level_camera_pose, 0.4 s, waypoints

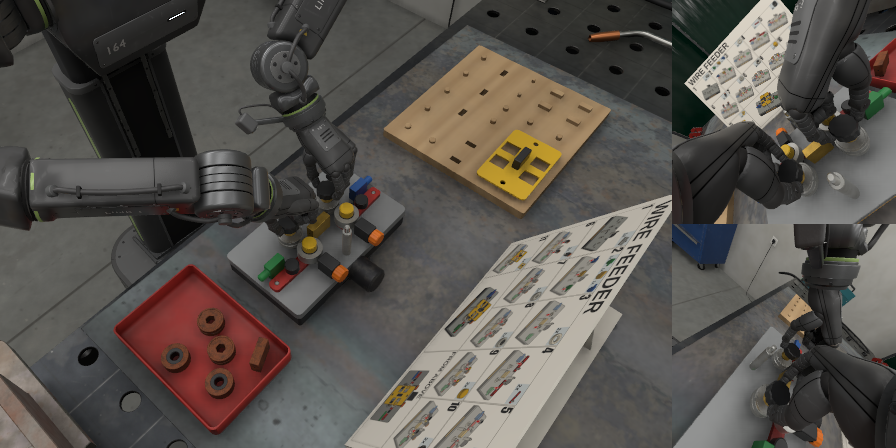R -72 676 479, -1 100 -1, 72 2 69, 14, tips 12 21 104, 14 58 105, 6 36 59, -8 34 53, -18 33 48. L -15 676 542, -1 100 0, -76 -1 65, 15, tips 14 -19 104, 12 -56 105, 5 -37 60, -8 -34 54, -18 -33 48. Base. Camera 778, 0 82 58, 100 0 0
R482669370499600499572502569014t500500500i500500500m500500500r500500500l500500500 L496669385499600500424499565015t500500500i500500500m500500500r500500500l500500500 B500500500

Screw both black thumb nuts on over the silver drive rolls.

R482669370499600500600501492000t502520494i502480494m500500496r500500498l500500497 L496669386499600501499499600000t499480495i504521493m500500497r500500497l500500497
